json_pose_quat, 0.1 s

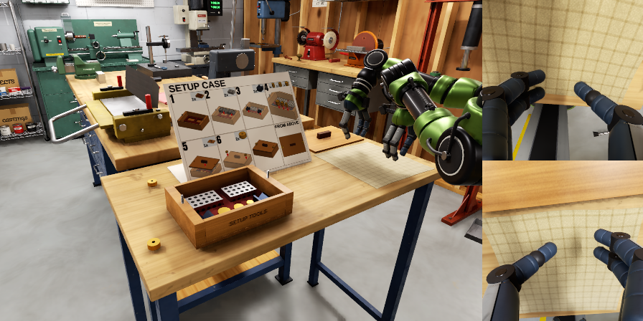R 584 -71 64, 0 0 -100, -4 -100 0, 43, tips 0 -15 145, 12 45 147, -12 45 147. L 404 -64 63, 0 0 -100, -4 -100 0, 34, tips 0 23 146, 12 -29 147, -12 -29 147. Base. Camera -70 795 427, 77 -49 -41, -54 -84 0
{"right": {"position": [0.584, -0.071, 0.064], "rotation": [0.000, -1.000, 0.021, 0.002], "gripper": 0.043, "thumb": [0.000, -0.015, 0.145], "index": [0.012, 0.045, 0.147], "middle": [-0.012, 0.045, 0.147]}, "left": {"position": [0.404, -0.064, 0.063], "rotation": [0.002, -1.000, 0.018, -0.001], "gripper": 0.034, "thumb": [0.000, 0.023, 0.146], "index": [0.012, -0.029, 0.147], "middle": [-0.012, -0.029, 0.147]}, "base": [0.000, 0.000, 0.000]}

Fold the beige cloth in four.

{"right": {"position": [0.587, -0.069, 0.033], "rotation": [0.001, -1.000, 0.016, 0.001], "gripper": 0.044, "thumb": [0.000, -0.026, 0.145], "index": [0.012, 0.033, 0.147], "middle": [-0.012, 0.033, 0.147]}, "left": {"position": [0.406, -0.063, 0.031], "rotation": [0.002, -1.000, 0.011, -0.001], "thumb": [0.000, 0.026, 0.146], "index": [0.012, -0.025, 0.147], "middle": [-0.012, -0.025, 0.147]}}
